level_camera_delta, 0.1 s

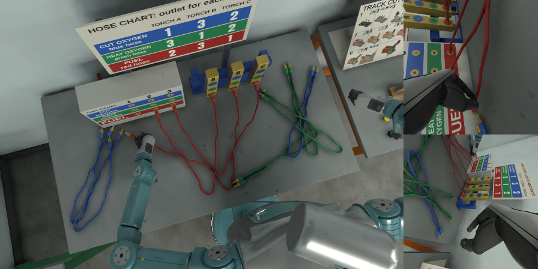R 563 1020 343, 13 77 63, -98 0 21, 10, tips 15 29 124, 15 65 125, 7 44 74. L -259 1236 215, -61 71 36, -49 2 -87, 0, tips 14 -38 126, 16 -56 126, 6 -44 67. Base. Camera 1274, 0 98 19, 100 0 0

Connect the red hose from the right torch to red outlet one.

R500500500500500500499t500500500i500500500m500500500 L489480493498517500500t503478492i503519492m500500497 B500500500
